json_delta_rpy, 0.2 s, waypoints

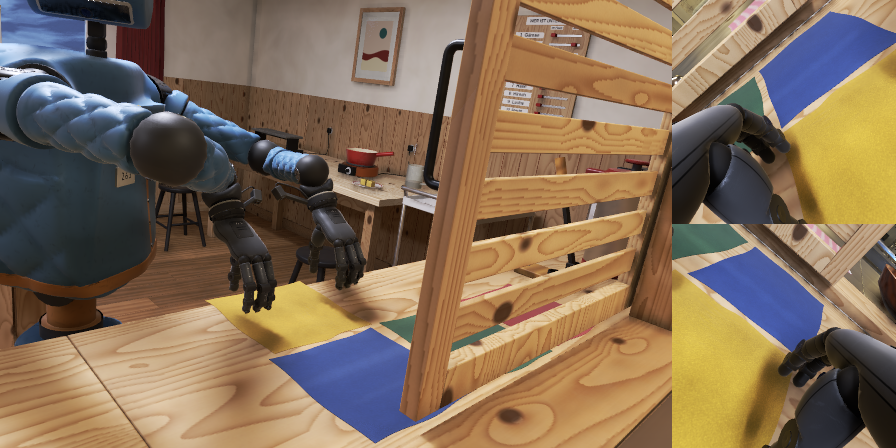R 420 -169 59, 0 0 -100, 71 -71 0, 76, tips 17 1 124, 28 93 125, 6 93 124, -17 93 121. L 558 -31 65, 0 0 -100, -72 69 0, 74, tips 17 -2 124, 28 -91 125, 6 -92 125, -17 -92 121. Camera 575 -1047 439, -1 97 -25, 99 5 12

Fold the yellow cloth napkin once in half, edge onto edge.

{"right": {"position": {"x": 0.7, "y": 0.5, "z": -0.5}, "rotation": {"roll": 0.0, "pitch": 0.3, "yaw": 0.1}, "grip": 0.78, "thumb": {"thumb_x": -0.2, "thumb_y": 0.4, "thumb_z": -0.3}, "index": {"index_x": -0.1, "index_y": -0.1, "index_z": 0.0}, "middle": {"middle_x": 0.0, "middle_y": 0.1, "middle_z": 0.0}, "ring": {"ring_x": 0.1, "ring_y": 0.2, "ring_z": 0.0}}, "left": {"position": {"x": -4.1, "y": -4.6, "z": -6.6}, "rotation": {"roll": -0.1, "pitch": 0.1, "yaw": -1.2}, "grip": 0.76, "thumb": {"thumb_x": 0.1, "thumb_y": 0.0, "thumb_z": 0.0}, "index": {"index_x": 0.1, "index_y": 0.3, "index_z": 0.0}, "middle": {"middle_x": 0.0, "middle_y": -0.2, "middle_z": 0.0}, "ring": {"ring_x": -0.3, "ring_y": -0.2, "ring_z": 0.0}}}
